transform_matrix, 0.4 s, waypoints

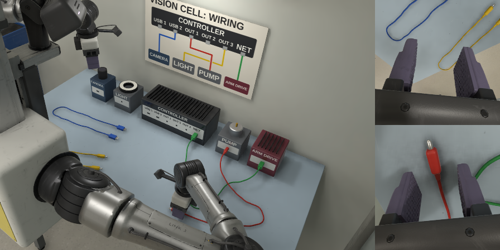R 330 -325 31, -1 7 -100, 98 22 0, 45. L 466 184 307, 5 -4 -100, -63 -78 0, 46. Base. Camera -266 -672 968, 65 39 -65, 57 -82 8
right matrix: -0.220 0.976 -0.011 0.330 0.973 0.220 0.065 -0.325 0.066 0.004 -0.998 0.031; gripper: 0.045
left matrix: 0.779 -0.626 0.048 0.466 -0.625 -0.780 -0.037 0.184 0.061 -0.001 -0.998 0.307; gripper: 0.046
base: 0.000 0.000 0.000

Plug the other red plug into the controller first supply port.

right matrix: -0.237 0.971 -0.015 0.330 0.969 0.237 0.062 -0.322 0.064 0.000 -0.998 0.014; gripper: 0.021
left matrix: 0.779 -0.626 0.048 0.466 -0.625 -0.780 -0.037 0.183 0.061 -0.001 -0.998 0.308
